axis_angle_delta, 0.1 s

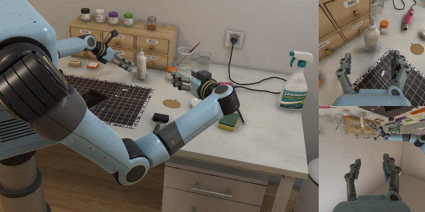R 552 13 319, 9 98 -17, -100 9 0, 60. L 617 544 111, 82 -1 -58, 0 -100 0, 100. Camera -101 -858 906, 46 70 -55, 85 -52 4

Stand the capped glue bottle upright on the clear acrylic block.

right position: 0.0 0.0 0.0; rotation: -0.34 0.08 -0.94 0.1
left position: -2.2 -0.4 1.1; rotation: -0.22 0.00 -0.97 3.3
